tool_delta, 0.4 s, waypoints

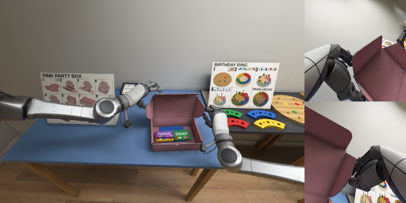R 263 470 445, -10 48 87, 17 -85 49, 5, tips 17 40 134, 25 61 136, 7 61 136, -11 61 132. L 1 397 469, 50 69 52, -54 72 -44, 82, tips 11 -2 134, 25 -100 136, 7 -100 135, -11 -100 132. Base. Head 0 41. Camera 1426, 0 66 75, 100 0 0

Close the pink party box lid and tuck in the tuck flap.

R513497498500500500501t500500500i500500499m500499500r500500500 L509495505503492500499t500499500i500500500r500500500
